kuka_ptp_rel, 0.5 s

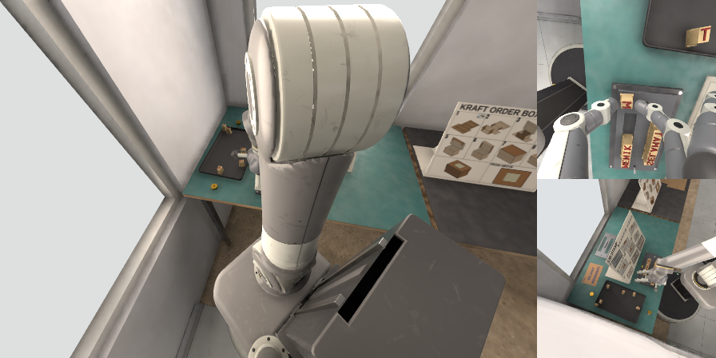R joints 4 -2 -28 138 -15 51 7, 335 -174 58, 0 0 -100, 62 -78 0, 28, tips 0 -27 176, 30 125 157, 0 24 179, -30 125 157. Torso joints 619. Base. Head -42 54. Camera -6 107 679, 43 -40 -81, -68 -74 0

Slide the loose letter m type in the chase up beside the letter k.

PTP_REL {A1 0.03, A2 0.35, A3 -0.02, A4 0.18, A5 0.41, A6 -0.59, A7 -0.04}
GRIP(21.6)
SET_thumb({thumb_x 0.0, thumb_y 5.4, thumb_z 0.1})
SET_middle({middle_x 0.0, middle_y -5.1, middle_z 0.0})
